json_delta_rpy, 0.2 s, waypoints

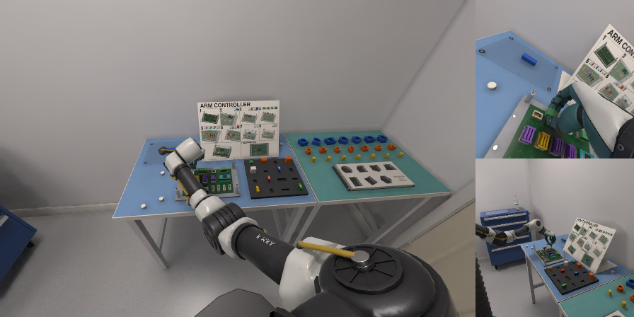R 695 -259 78, 9 2 -100, 84 -54 7, 10, tips 15 34 124, 22 58 125, 5 59 124, -10 43 56, -22 42 51. Base. Head -36 40. Camera 88 -53 687, 58 -45 -68, -59 -81 3

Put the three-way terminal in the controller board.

{"arm": {"position": {"x": 8.8, "y": 9.8, "z": -10.1}, "rotation": {"roll": 0.1, "pitch": -0.2, "yaw": 0.0}, "grip": 0.00, "thumb": {"thumb_x": 3.0, "thumb_y": 30.0, "thumb_z": -13.0}, "index": {"index_x": -1.9, "index_y": -16.3, "index_z": -6.9}, "middle": {"middle_x": 0.5, "middle_y": -11.5, "middle_z": -5.5}, "ring": {"ring_x": -0.1, "ring_y": 0.3, "ring_z": -0.1}, "little": {"little_x": 0.8, "little_y": -0.8, "little_z": 0.4}}}
